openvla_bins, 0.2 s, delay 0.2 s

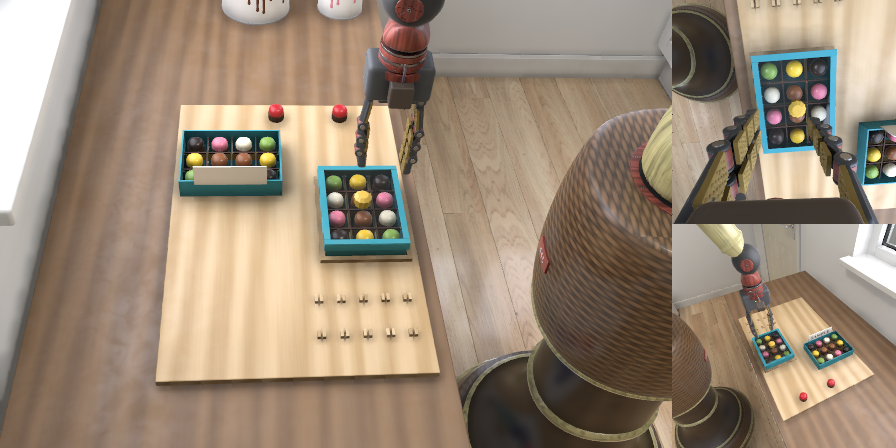R 74 -106 1160, -8 67 74, -100 -2 -9, 55. Base. Camera 1722, 7 -67 -74

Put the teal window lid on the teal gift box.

131 124 123 128 128 128 155 128 128 128
